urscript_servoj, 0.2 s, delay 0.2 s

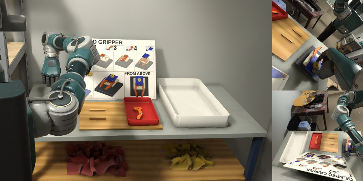R joints 107 32 -123 49 133 -115 -150, 564 -279 86, 0 -1 -100, -96 28 0, 11, tips 16 29 124, 16 66 125, 7 43 72, -10 40 65, -21 39 58. Torso joints 583. Base. Camera -683 12 656, 80 -44 -41, -46 -89 7
servoj([1.8615, 0.5599, -2.1428, 0.8529, 2.3265, -2.0038, -2.6240])
rq_move(225)
set_thumb([0.016, 0.029, 0.124])
set_index([0.016, 0.066, 0.125])
set_middle([0.007, 0.043, 0.072])
set_ring([-0.010, 0.040, 0.065])
set_little([-0.021, 0.039, 0.058])
set_torso([0.583])
set_base([0.000, 0.000, 0.0000])

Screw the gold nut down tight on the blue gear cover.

servoj([1.8709, 0.7481, -2.0650, 0.9831, 2.4847, -1.7393, -2.0079])
rq_move(255)
set_thumb([0.016, 0.046, 0.119])
set_index([0.017, 0.051, 0.120])
set_middle([0.007, 0.043, 0.068])
set_ring([-0.010, 0.040, 0.061])
set_little([-0.020, 0.040, 0.055])
